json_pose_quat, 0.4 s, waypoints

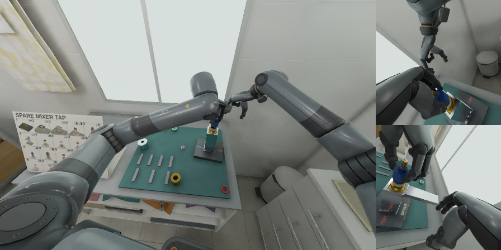R 693 -77 204, 0 0 -100, 41 91 0, 65, tips 17 6 123, 27 87 125, 6 88 124, -13 41 67. L 570 10 234, 0 0 -100, -92 39 0, 26, tips 17 -25 123, 25 -67 125, 6 -67 124, -14 -43 57. Base. Head 15 43. Camera 131 21 598, 71 19 -68, 26 -97 0
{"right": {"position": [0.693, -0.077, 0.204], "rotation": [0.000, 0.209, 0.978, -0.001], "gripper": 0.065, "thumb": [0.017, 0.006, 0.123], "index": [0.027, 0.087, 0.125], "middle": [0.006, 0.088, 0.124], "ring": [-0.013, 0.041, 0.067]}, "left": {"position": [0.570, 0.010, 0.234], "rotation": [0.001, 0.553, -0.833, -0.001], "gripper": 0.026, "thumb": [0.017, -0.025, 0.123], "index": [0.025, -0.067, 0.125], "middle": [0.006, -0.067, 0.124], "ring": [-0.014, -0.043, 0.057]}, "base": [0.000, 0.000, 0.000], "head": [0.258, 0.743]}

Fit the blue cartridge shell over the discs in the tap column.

{"right": {"thumb": [0.017, 0.006, 0.124], "ring": [-0.013, 0.041, 0.066]}, "left": {"position": [0.571, 0.012, 0.233], "rotation": [0.004, 0.554, -0.832, 0.008], "gripper": 0.012, "thumb": [0.019, -0.042, 0.118], "index": [0.024, -0.058, 0.123], "middle": [0.006, -0.059, 0.122], "ring": [-0.013, -0.043, 0.057]}}
